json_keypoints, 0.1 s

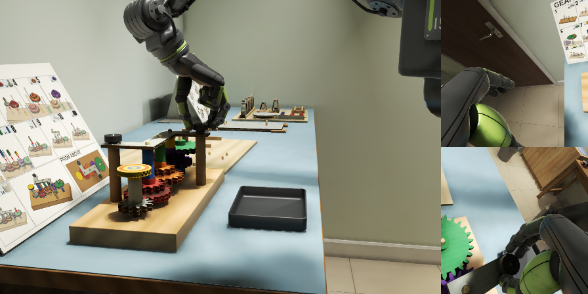R 386 -341 974, 0 0 -100, -100 -9 0, 30, tips 14 24 124, 24 69 125, 6 70 125, -10 42 56, -22 42 51. L 424 -44 1273, 0 0 -100, -100 0 0, 96, tips 15 12 123, 21 -106 124, 4 -106 125, -13 -107 122, -28 -104 102. Base. Camera 665 493 1108, -35 -91 -20, -93 36 0
{"right": {"points": [386.4, -341.1, 1094.0, 411.4, -338.5, 974.0, 361.2, -343.1, 974.0], "thumb": [14.2, 23.8, 124.0], "index": [24.0, 68.9, 125.4], "middle": [5.7, 69.6, 124.8], "ring": [-10.1, 41.9, 56.3], "little": [-22.1, 41.8, 50.8]}, "left": {"points": [424.7, -44.2, 1392.9, 366.5, -44.1, 1273.1, 482.5, -44.1, 1272.8], "thumb": [15.0, 12.0, 123.1], "index": [21.1, -105.6, 124.2], "middle": [4.0, -106.2, 125.3], "ring": [-12.6, -106.9, 121.5], "little": [-28.1, -104.4, 102.2]}, "base": [0.0, 0.0, 0.000]}

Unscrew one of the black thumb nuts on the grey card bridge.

{"right": {"points": [386.6, -343.2, 1093.0, 410.6, -352.4, 972.9, 362.5, -333.3, 973.0], "thumb": [14.3, 23.6, 124.0], "index": [24.0, 69.8, 125.4], "middle": [5.8, 69.7, 124.8], "ring": [-10.1, 39.9, 60.5], "little": [-21.6, 40.1, 55.5]}, "left": {"points": [425.0, -45.7, 1392.4, 366.8, -45.5, 1272.5, 482.8, -45.5, 1272.3]}, "base": [0.1, -0.1, 0.000]}
